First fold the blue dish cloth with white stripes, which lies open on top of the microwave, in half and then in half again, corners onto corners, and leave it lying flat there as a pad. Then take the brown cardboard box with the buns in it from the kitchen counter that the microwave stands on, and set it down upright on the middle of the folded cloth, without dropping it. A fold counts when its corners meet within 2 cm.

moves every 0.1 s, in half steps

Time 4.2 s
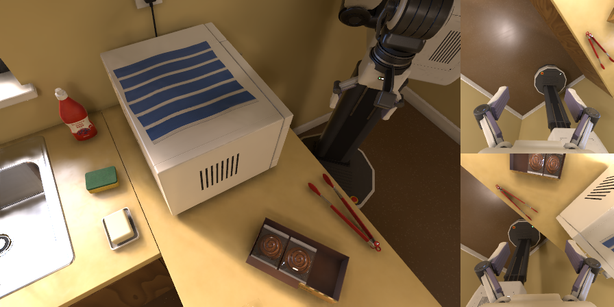C557 R571610352500600500404500526096e591535426 L691611319500600500404500527096e711535393

R501498502500500500497 L501498502
R487494499496492502500
R464486495493478503490
R432476493490464506500
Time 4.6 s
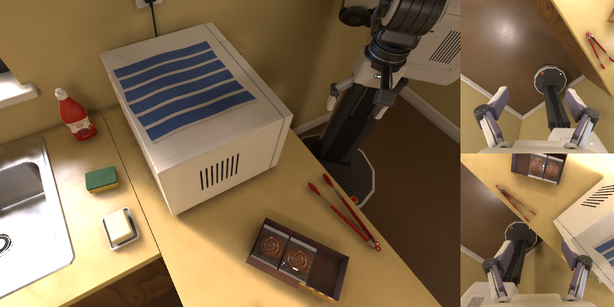C557 R568609351499600498402500520086e589535426 L691611318500600500404500527096e711535393

R403470490485450511494
R384468491484442513500
R375468495483440518494
R373472502485442521500
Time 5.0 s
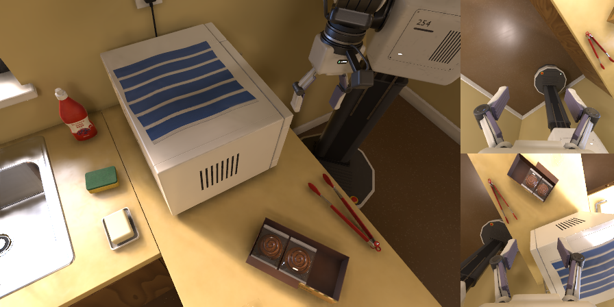C557 R542602348494599484403490477073e574537431 L691611319500600500404500527096e711535393

R373474506486444525494
R373478513489446526500
R374480519492448529494
R374486525495452530500
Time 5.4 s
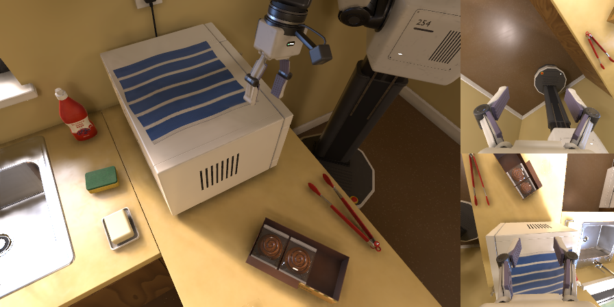C557 R516598351486595473422473444061e559542437 L691611319500600500404500527096e711535393

R375490532498454531494
R375496538499458530500
R377500544502460532495 L503500503
R380504549504460531500
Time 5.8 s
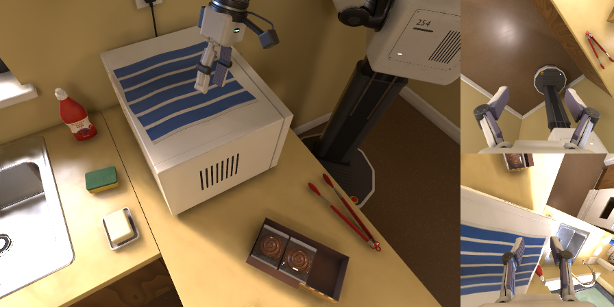C557 R490599358477592467449460424049e545548443 L691611319500600500404500527096e711535393

R386508553507462532495
R386512559508466531500
R389516562511468532494
R392520568513468531500
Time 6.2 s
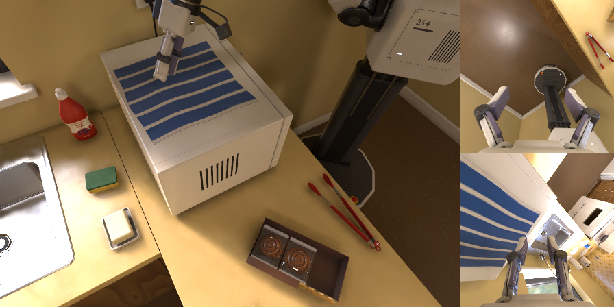C557 R466602370467588465479458412037e535556450 L691611319500600500404500527096e711535393

R398524572517468530500
R401530579518470529500
R406534582519472527500
R411536584521474526500
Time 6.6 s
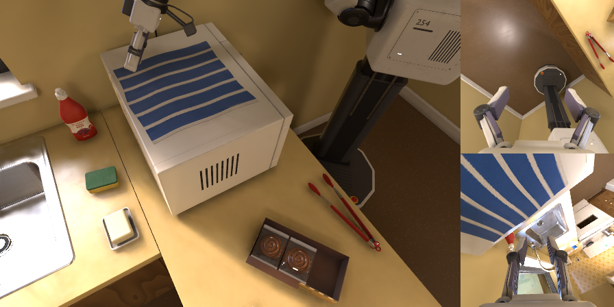C557 R445609385458585468507468406037e526566456 L691611319500600500404500527096e711535393

R415540589525474524500
R420542591527476524500
R426546593527476524500
R433548590528476521500
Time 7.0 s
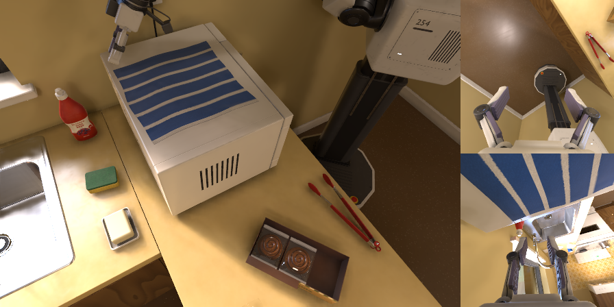C557 R428619403450583474528487405037e520575463 L691611319500600500404500527096e712535392

R444546581526480517500
R462546561518486512500
R485546532509494507500
R500530511
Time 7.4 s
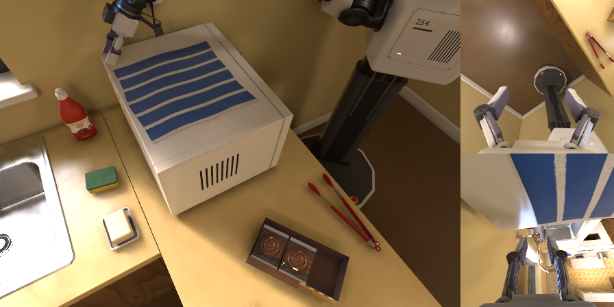C557 R420629413447582479537500407037e516583468 L691611319500600500404500527096e712535392

R505512502
R505500502
hold
hold
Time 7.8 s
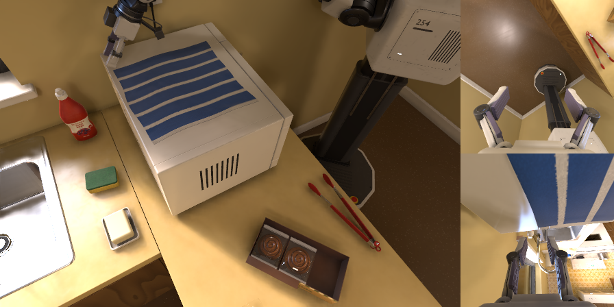C557 R420630413446582479536500407037e516584468 L691611319500600500404500527096e712535392

hold
hold
R509496505
R510494504
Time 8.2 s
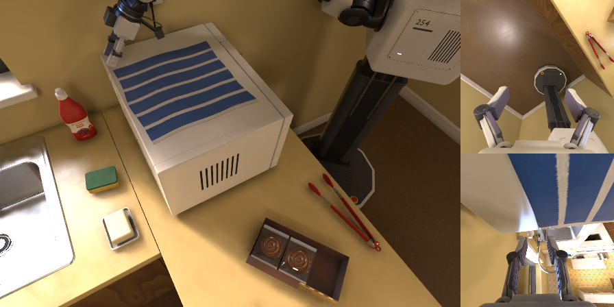C557 R420630413446582479536500407037e516584468 L691611319500600500404500527096e711535392

hold
R508496503
hold
hold
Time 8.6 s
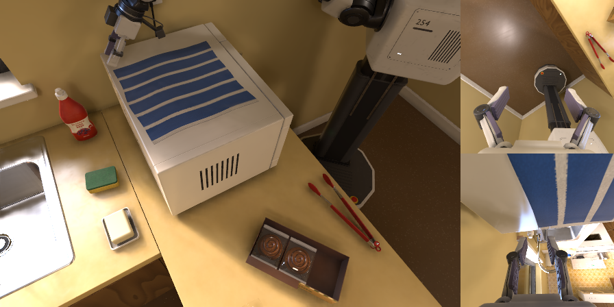C557 R421629413446582479536500407037e516583469 L691611319500600500404500527096e712535392

R506510504
R506522504
R506526504
R505520502
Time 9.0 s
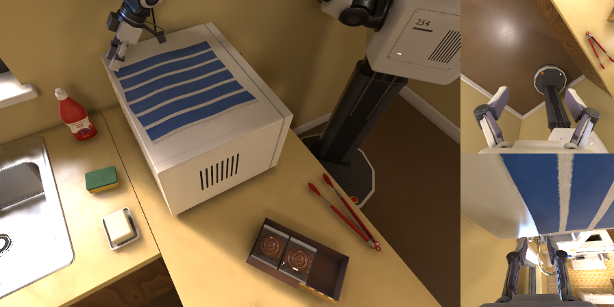C557 R421634413446582479536500407037e515585470 L691611319500600500404500527096e711535392

R505514502
R505512502500500500490
R506506500
R507500497500500500481
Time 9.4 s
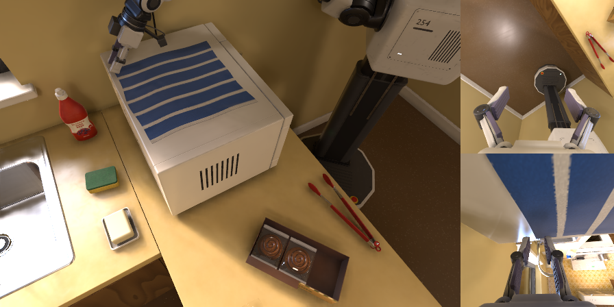C557 R421636413446582479536500407023e515586470 L691611319500600500404500527096e711535392

R507502497
R507502495500500500492
R507502495
R507500495500500500495
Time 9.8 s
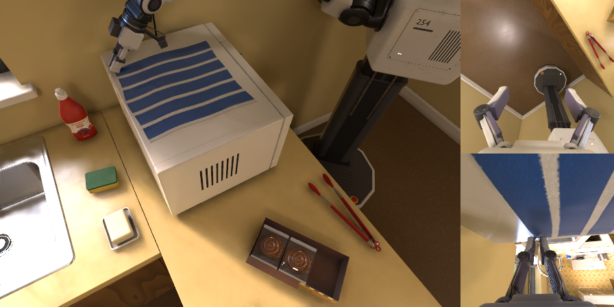C557 R422636412446582479536500407006e515586469 L691611319500600500404500527096e711535392

R509500494500500500495
R509500494
R507498497
R507492497
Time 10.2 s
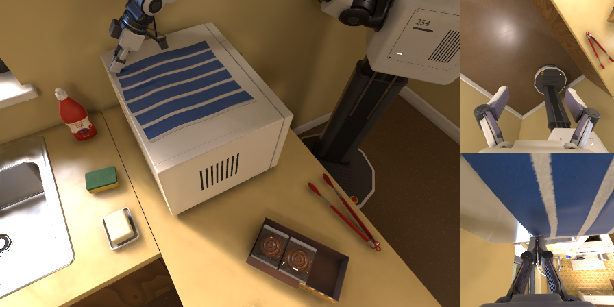C557 R422636410446582479536500407001e515585469 L691611319500600500404500527096e711535392

R512476493503498501500
R521458489507496501500
R531438481510494504500
R540426475511494506500
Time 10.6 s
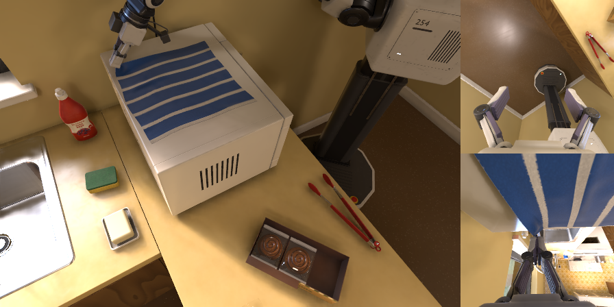C557 R426627407445582482539506408000e517581467 L691611319500600500404500527096e712535392

R545422468513492505500
R548424465512492504500
R548430463512492504500
R534456477
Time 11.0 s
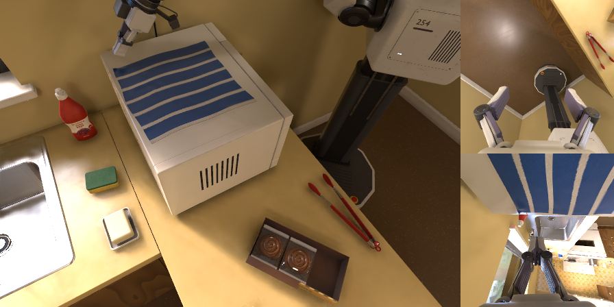C557 R434614400443581486543514411000e522571463 L691611319500600500404500527096e711535392

hold
R503498503500500500500
hold
hold
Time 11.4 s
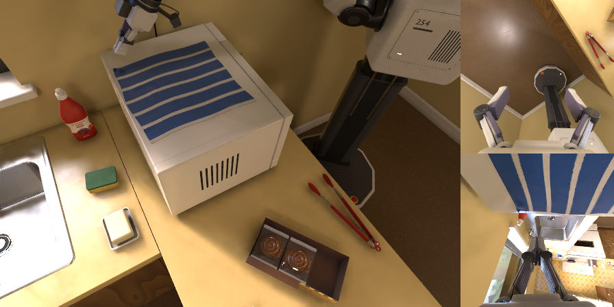C557 R435612399443581486544516411000e523569462 L690611319500600500404500527096e711535393

hold
R495510513496502500510
R479526528490506497526
R464544545487508495500
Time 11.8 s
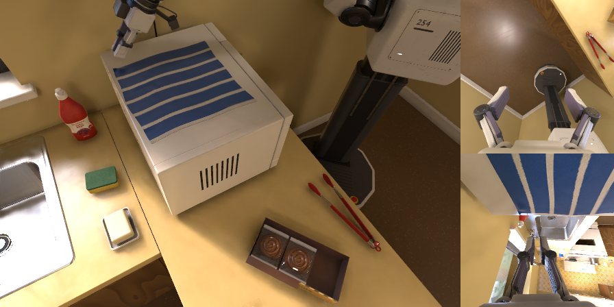C557 R432615402444581484542511410021e522571464 L691611319500600500404500527096e711535392

R455554553484510493526
R457556552484510493500
R464552545488508496500
R476542531493504499500
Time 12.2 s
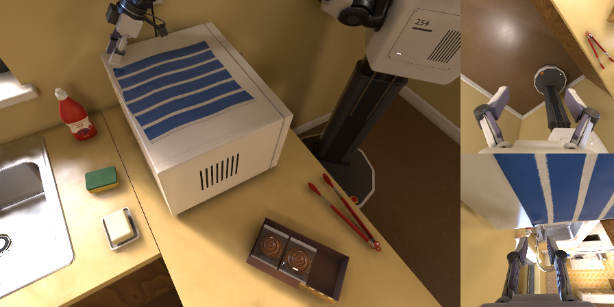C557 R423628412447582480536500407036e517581469 L690611319500600500404500527096e711535393

R486530523
R495514513
R501504508
hold
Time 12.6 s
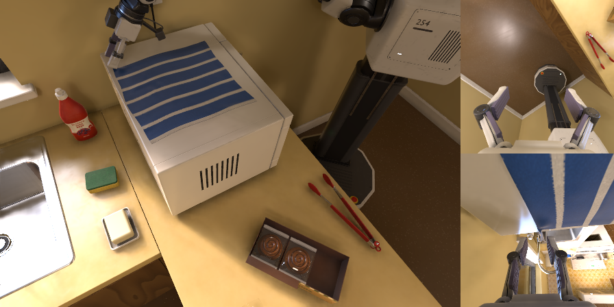C557 R421631413447582479536500407036e516584469 L691611319500600500404500527096e712535392

hold
hold
hold
hold
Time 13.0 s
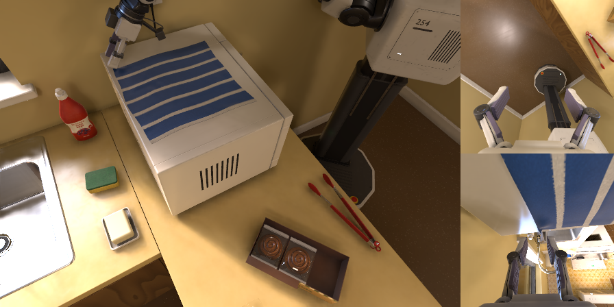C557 R421631413447582479536500407036e516584469 L691611319500600500404500527096e711535392

hold
hold
R509514501
R511530500
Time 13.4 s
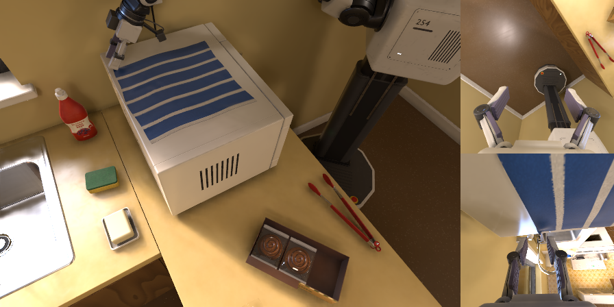C557 R421633413446582479536500407036e515584470 L691611319500600500404500527096e711535392

R511532500
R507522501500500500491
R508510499
R508508499500500500486
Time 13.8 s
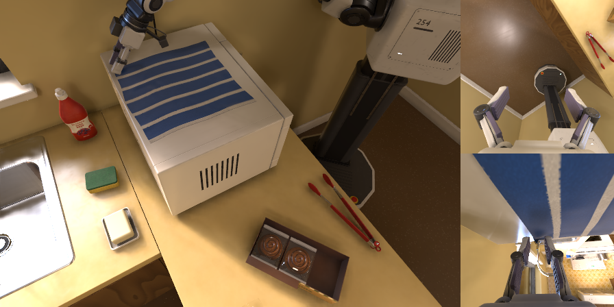C557 R422636412446581479536500407024e515586471 L691611319500600500404500527096e711535392

R505508496
R503508497502500499491
R505508496
R505508496502500499495
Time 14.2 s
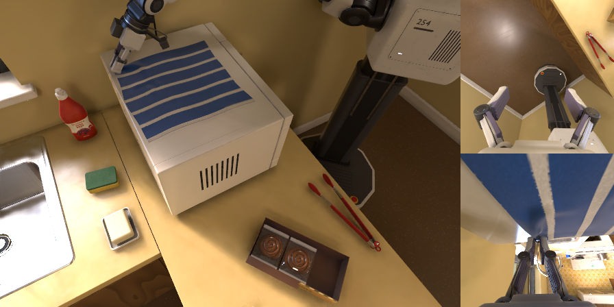C557 R423636411446581479536500407007e515586470 L691611319500600500404500527096e711536392

R507508495
R507506495
R507504495
R507500495
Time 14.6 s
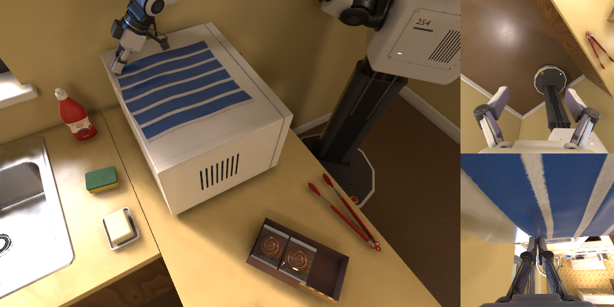C557 R423636410446581479536500407002e515585469 L691611319500600500404500527096e711536392

R510484494504498500500
R517464489507496501500
R529440482510494503500
R538424476510494504500
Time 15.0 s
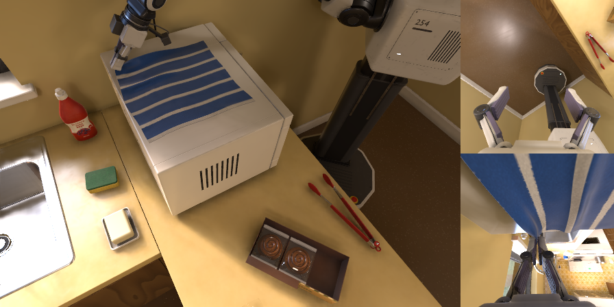C557 R426628406446582482539506408002e517581467 L690611319500600500404500527096e712536392

R544420469511492506500
R545424467513492505500
R545430462513492505500
R544432460513492505500
